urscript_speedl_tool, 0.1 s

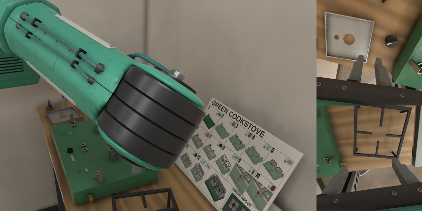R -67 465 659, 0 100 0, 48 0 -88, 90. L -428 578 1308, 0 100 0, 55 0 -83, 24. Base. Camera 717, 1 42 91, 100 -3 0

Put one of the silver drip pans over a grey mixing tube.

speedl(in_tool([0.000, 0.000, 0.000, 0.00, 0.00, 0.00]), a=5) # right
rq_move(46) # right
speedl(in_tool([-0.001, 0.000, 0.141, 0.00, 0.00, 0.00]), a=5) # left
rq_move(200) # left
set_base([0.000, 0.000, 0.00])
